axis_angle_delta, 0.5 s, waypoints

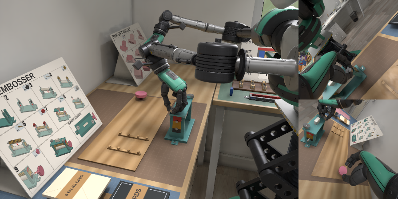R 553 -339 913, 0 1 -100, 50 87 0, 28, tips 15 25 124, 23 69 126, 6 68 126, -10 40 66, -21 39 60. L 460 -1 863, 0 -1 -100, 89 -46 0, 8, tips 15 -35 124, 23 -56 124, 6 -60 125, -10 -43 56, -21 -42 51. Base. Camera 459 859 1295, 9 -90 -42, -99 -10 1

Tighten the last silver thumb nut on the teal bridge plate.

right position: -0.1 -0.1 0.0; rotation: 0.65 -0.76 -0.06 0.1; gripper: 2.8; thumb: -0.1 -0.1 0.0; index: 0.0 0.0 0.0; middle: 0.0 0.0 0.0; ring: 0.0 0.0 -0.1; little: 0.0 0.0 0.0
left position: -0.3 -0.3 0.0; rotation: 0.00 0.00 -1.00 7.5; gripper: 0.0; thumb: -0.9 -2.9 -1.4; index: -0.2 1.1 -0.5; middle: 0.0 1.5 -0.8; ring: 0.0 0.1 0.0; little: 0.0 0.0 0.0
base: 0.0 0.0 0.0
